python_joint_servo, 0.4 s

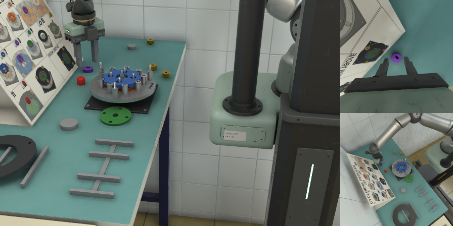R joints -45 67 48 67 -49 65 46, 277 615 36, 0 0 -100, 75 -67 0, 44. Torso joints 532. Camera -1028 182 614, 86 12 -49, 14 -99 1
arm.servo_j([-0.791, 1.173, 0.839, 1.170, -0.855, 1.141, 0.802])
arm.gripper.move(0.044)
torso.move(0.532)

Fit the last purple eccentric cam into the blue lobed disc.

arm.servo_j([-0.797, 1.195, 0.823, 1.169, -0.862, 1.116, 0.805])
arm.gripper.move(0.004)
